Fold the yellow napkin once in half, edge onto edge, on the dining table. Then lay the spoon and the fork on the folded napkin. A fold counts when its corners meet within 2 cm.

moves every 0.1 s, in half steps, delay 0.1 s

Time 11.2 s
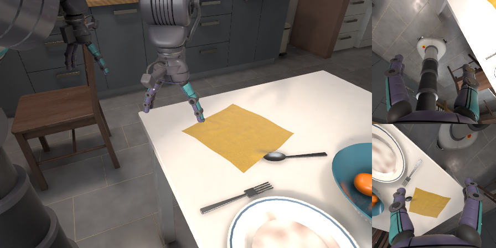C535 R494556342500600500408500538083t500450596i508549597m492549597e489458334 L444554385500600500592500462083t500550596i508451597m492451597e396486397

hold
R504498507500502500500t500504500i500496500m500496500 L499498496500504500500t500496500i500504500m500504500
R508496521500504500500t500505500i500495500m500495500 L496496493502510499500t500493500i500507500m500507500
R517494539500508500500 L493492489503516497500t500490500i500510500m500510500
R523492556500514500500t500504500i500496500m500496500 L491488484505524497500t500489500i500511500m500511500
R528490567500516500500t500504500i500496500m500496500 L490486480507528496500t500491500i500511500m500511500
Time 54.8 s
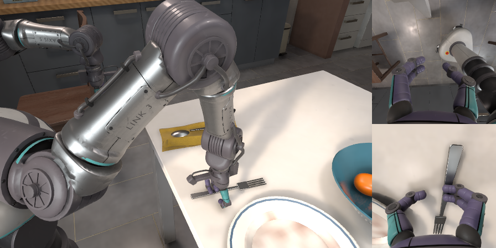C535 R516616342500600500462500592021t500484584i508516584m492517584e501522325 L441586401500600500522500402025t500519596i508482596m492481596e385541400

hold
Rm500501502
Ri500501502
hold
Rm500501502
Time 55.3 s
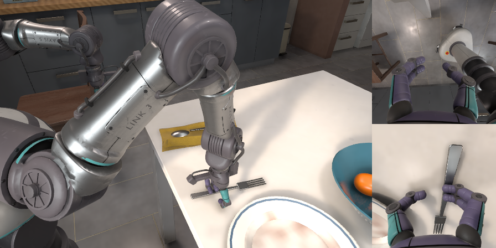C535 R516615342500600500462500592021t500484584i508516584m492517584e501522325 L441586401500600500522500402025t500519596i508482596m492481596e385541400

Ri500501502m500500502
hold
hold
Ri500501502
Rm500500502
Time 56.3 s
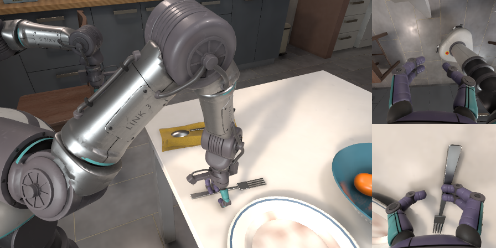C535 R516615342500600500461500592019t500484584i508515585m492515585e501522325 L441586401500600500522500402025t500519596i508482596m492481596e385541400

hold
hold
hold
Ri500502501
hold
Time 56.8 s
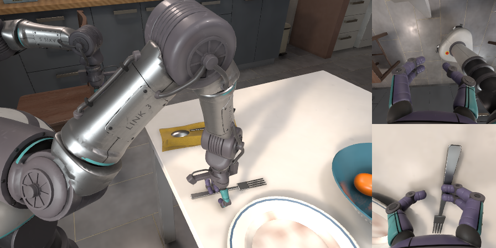C535 R516615342500600500461500592019t500484584i508515585m492515585e501522325 L441586401500600500522500402025t500519596i508482596m492481596e385541400

hold
hold
Rm500501501
Ri500503501
hold
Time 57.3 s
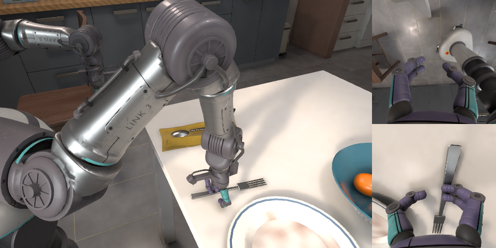C535 R516615342500600500461500592019t500484584i508515585m492515585e501522325 L441586401500600500522500402025t500519596i508482596m492481596e385541400

hold
hold
hold
Ri500502502
hold
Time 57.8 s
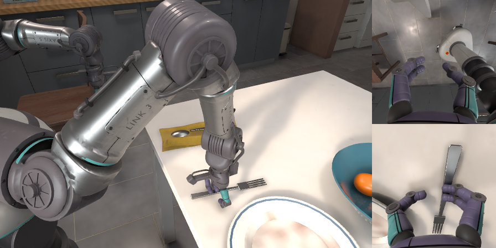C535 R516615342500600500461500592020t500484584i508516584m492515585e501522325 L441586401500600500522500402025t500519596i508482596m492481596e385541400

hold
Rm500501502
hold
hold
hold
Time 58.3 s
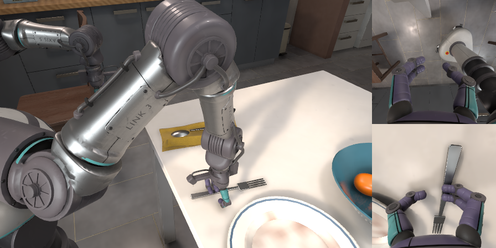C535 R516615342500600500461500592020t500484584i508515585m492515585e501522325 L441586401500600500522500402025t500519596i508482596m492481596e385541400

hold
hold
hold
hold
hold
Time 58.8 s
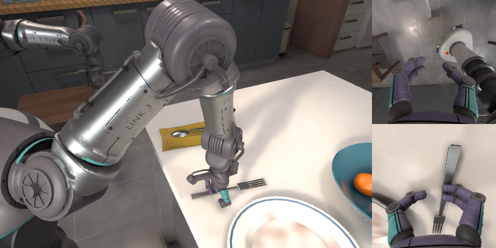C535 R516615342500600500461500592019t500484584i508515585m492515585e501522325 L441586401500600500522500402025t500519596i508482596m492481596e385541400

hold
hold
hold
hold
hold
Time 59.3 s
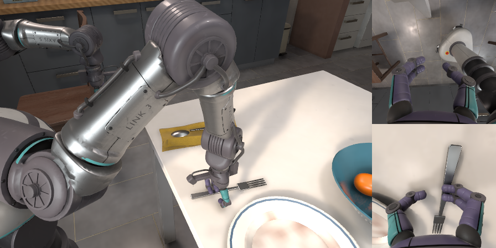C535 R516615342500600500461500592019t500484584i508515585m492515585e501522325 L441586401500600500522500402025t500519596i508482596m492481596e385541400

Rm500502502
hold
hold
hold
hold
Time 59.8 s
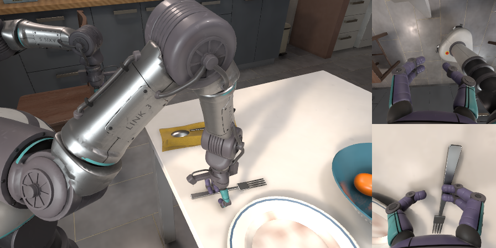C535 R516615342500600500461500592020t500484584i508515585m492515585e501522325 L441586401500600500522500402025t500519596i508482596m492481596e385541400

hold
hold
hold
hold
hold
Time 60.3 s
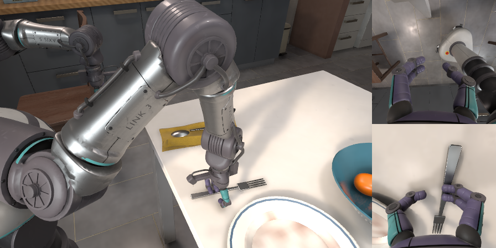C535 R516615342500600500461500592020t500484584i508515585m492515585e501522325 L441586401500600500522500402025t500519596i508482596m492481596e385541400

hold
Ri500501502
hold
hold
R502490501
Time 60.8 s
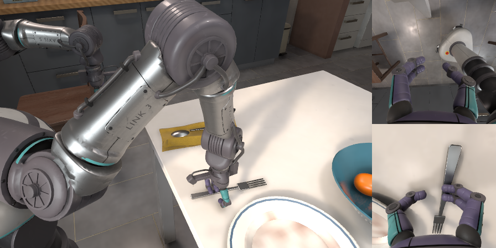C535 R516615342500600500461500592019t500484584i508515585m492515585e501522325 L441586401500600500522500402025t500519596i508482596m492481596e385541400

R510478506500504500500t500498500i500503502m500504501
R526482518499514498500i500501499m500502499
R539494529500524500500t500499500m500500499
R536506526500520500500t500499500
R523516515500512500500
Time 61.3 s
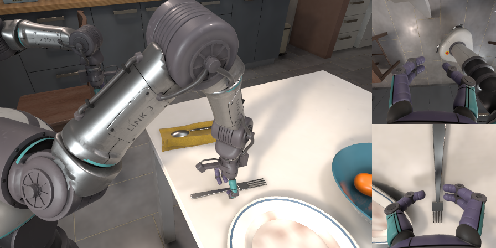C535 R523613347500600500474500597023t500483584i508517585m492517585e503523325 L441586401500600500522500402025t500519596i508482596m492481596e385541400

R510518508500506500500m500500499
R502516501
R500510500
hold
hold
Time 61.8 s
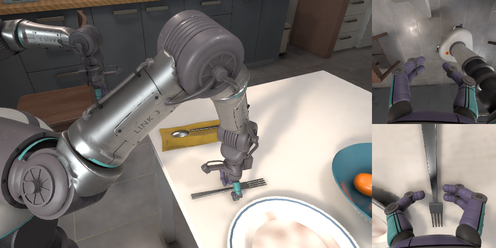C535 R524616348500600500477500597023t500482584i508517585m492517585e504526327 L441586401500600500522500402025t500519596i508482596m492481596e385541400

Rt500502500i500498500m500498500
Rt500505500i500495500m500495500
hold
Rt500504500i500495500m500495500
Ri500495500m500495500
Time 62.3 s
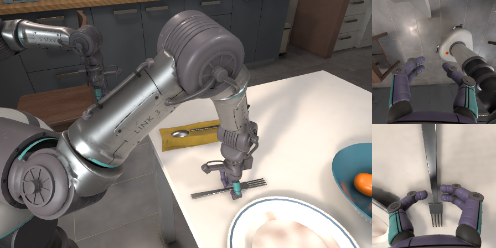C535 R524616348500600500477500597014t500487584i508512585m492513585e504526327 L441586401500600500522500402025t500519596i508482596m492481596e385541400

Rt500502500i500495500m500495500
Rt500503500i500495500m500495500
Rt500503500i500495500m500495500
Rt500504500i500495500m500495500
R500496500t500504500i500495500m500495500
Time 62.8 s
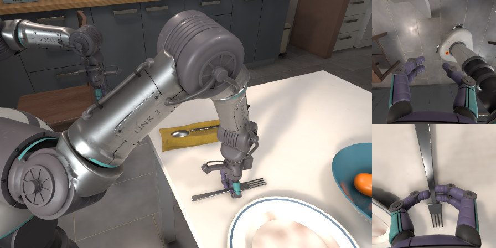C535 R524616348500600500477500597004t500490584i508506585m492506585e504526327 L441586401500600500522500402025t500519596i508482596m492481596e385541400

R500490500t500500499i500499500m500499500
R499484498t500502497i500498498m500498498
R498480499t500504496i500497497m500498497
R500474500t500506497i500496497m500496498
R501468502i500494497
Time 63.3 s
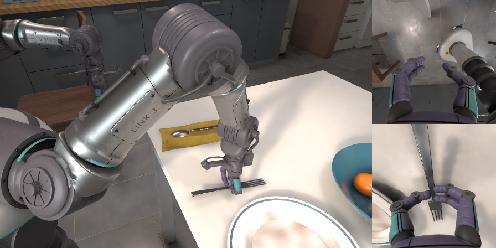C535 R524613348500600500477500597002t500491583i508506585m492504583e503524326 L441586401500600500522500402025t500519596i508482596m492481596e385541400

R500466500i500493496m500497499
R499468498t500506497i500491495m500497499
R500480500i500490494m500497499
R500492500t500507496i500490493m500497499
hold
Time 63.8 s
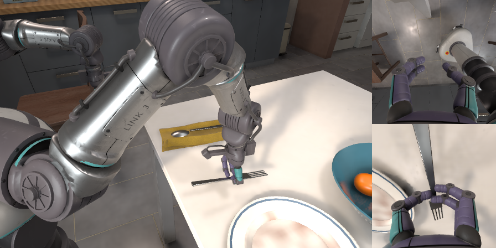C535 R524605348500600500477500597000t500492584i508506586m492499582e500520322 L441586401500600500522500402025t500519596i508482596m492481596e385541400

hold
R496488516499500498500i500489493
R493478535501502496500
R489480551502502493500
R486486564502502493500
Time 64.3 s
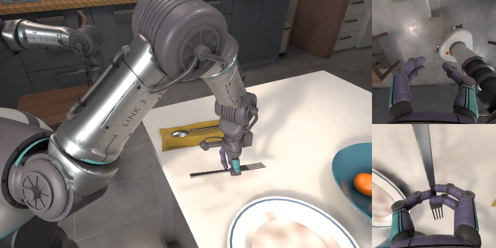C535 R523602353503600500477500597000t500492584i508506586m492499582e498519324 L441586401500600500522500402025t500519596i508482596m492481596e385541400

R485490576t500508496i500488492m500498499
R482496586501500496500
R481500590500500494500
R483500590501502496500
R483500590503502495500
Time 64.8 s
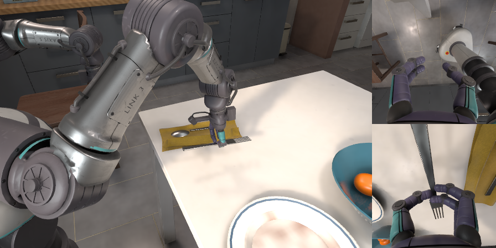C535 R518601378508600501479501598000t500492585i508506587m492499583e492523342 L441586401500600500522500402025t500519596i508482596m492481596e385541400

R483500590
R482502588501500496500
R484508581503502495500
R488524557
R492538533
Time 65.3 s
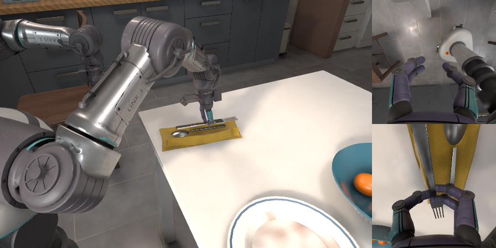C535 R514604400512599502480500598000t500492585i508506587m492499583e487535355 L441586401500600500522500402025t500519596i508482596m492481596e385541400

R498544515499500498500
R499542504
R500532500
R501520498t500506496i500490493m500499499
R499510498t500502499i500496498
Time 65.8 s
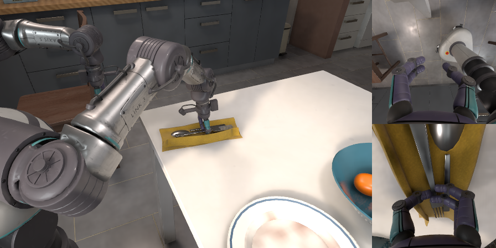C535 R514613402512599502480501598000t500492585i508506586m492499583e487542359 L441586401500600500522500402025t500519596i508482596m492481596e385541400

Rt500499500i500501500m500501500
R500500500
Rt500499500i500502500m500501500
Rt500497500i500503500m500507501
Rt500495499i500506499m500510501
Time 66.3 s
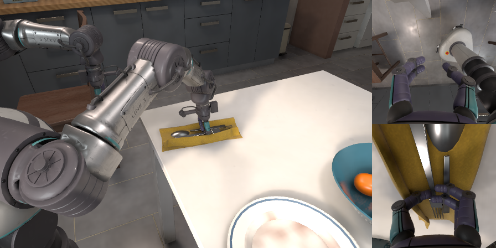C535 R514614402512599502480501598002t500491585i508507586m492501583e487542359 L441586401500600500522500402025t500519596i508482596m492481596e385541400

Rt500494499i500508498m500512501
Rt500496499m500509501
Rt500499500i500503500
hold
hold
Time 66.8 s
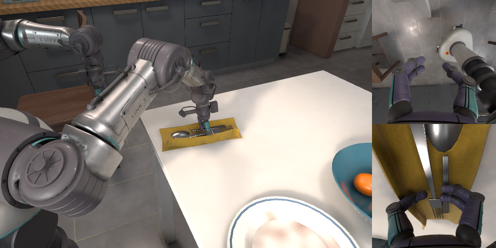C535 R514614402512599502480501598016t500486584i508514585m492513584e487542359 L441586401500600500522500402025t500519596i508482596m492481596e385541400

Ri500499500
hold
hold
hold
hold
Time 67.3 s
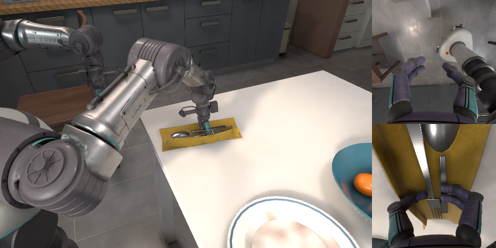C535 R514614402512599502480501598015t500486584i508513585m492513584e487542359 L441586401500600500522500402025t500519596i508482596m492481596e385541400

hold
hold
hold
hold
hold
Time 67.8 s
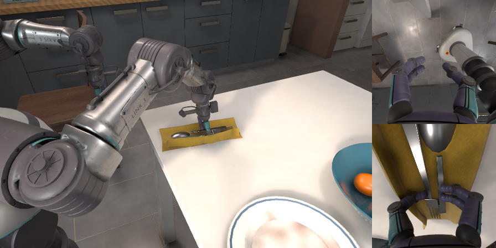C535 R514614402512599502480501598015t500486584i508513585m492513584e487542359 L441586401500600500522500402025t500519596i508482596m492481596e385541400

hold
hold
hold
hold
hold
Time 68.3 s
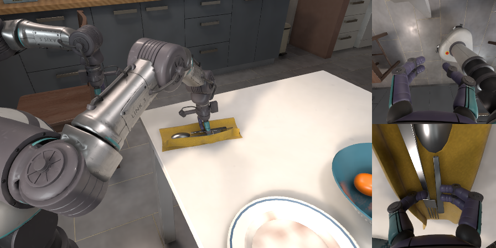C535 R514614402512599502480501598015t500486584i508513585m492513584e487542359 L441586401500600500522500402025t500519596i508482596m492481596e385541400

hold
hold
hold
hold
hold
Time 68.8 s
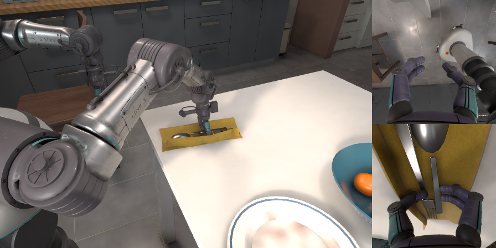C535 R514614402512599502480501598015t500486584i508513585m492513584e487542359 L441586401500600500522500402025t500519596i508482596m492481596e385541400

hold
hold
hold
hold
hold
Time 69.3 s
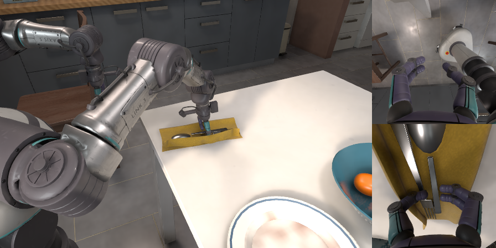C535 R514614402512599502480501598015t500486584i508513585m492513584e487542359 L441586401500600500522500402025t500519596i508482596m492481596e385541400

R500482500
R498464499
R497450497
R497442490
R498444468499500502500
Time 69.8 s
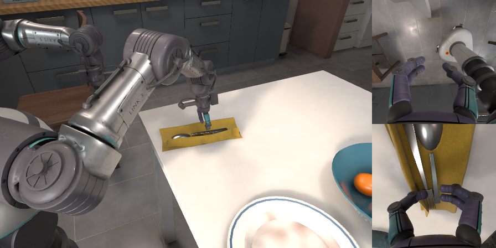C535 R513606402512599502480501598015t500486584i508513585m492513584e486538357 L441586401500600500522500402025t500519596i508482596m492481596e385541400

R499452442500500506500
R499458426500500508500
R499460418498500507500
R500460413498500507500
R500460413498500509500
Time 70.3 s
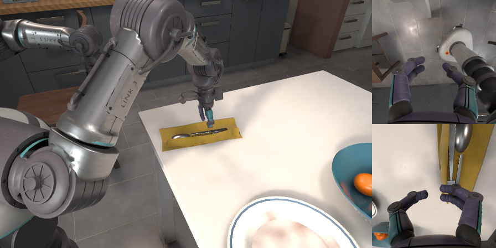C535 R513592381506600501480500598015t500486584i508513585m492513584e488519340 L441586401500600500522500402025t500519596i508482596m492481596e385541400

R499462418498500509500
R499468426498500507500
R500476444497500505500
R500482463
R499490482
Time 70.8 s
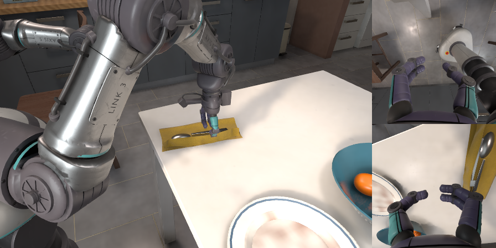C535 R513584364501600500480500598015t500486584i508513585m492513584e487511324 L441586401500600500522500402025t500519596i508482596m492481596e385541400

hold
R500500500
hold
hold
hold
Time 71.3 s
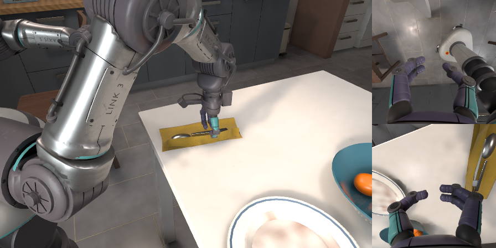C535 R513584363501600500480501598015t500486584i508513585m492513584e487511324 L441586401500600500522500402025t500519596i508482596m492481596e385541400

hold
hold
hold
hold
hold
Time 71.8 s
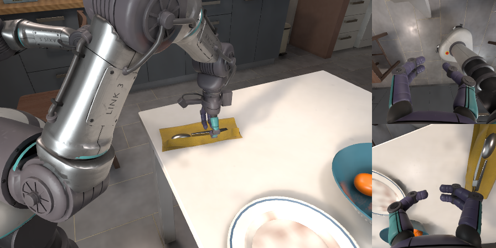C535 R513584363501600500480501598015t500486584i508513585m492513584e487511324 L441586401500600500522500402025t500519596i508482596m492481596e385541400

hold
hold
hold
hold
hold
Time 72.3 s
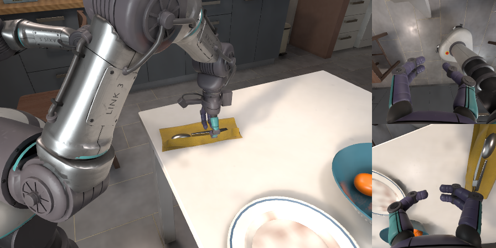C535 R513584363501600500480501598015t500486584i508513585m492513584e487511324 L441586401500600500522500402025t500519596i508482596m492481596e385541400

done
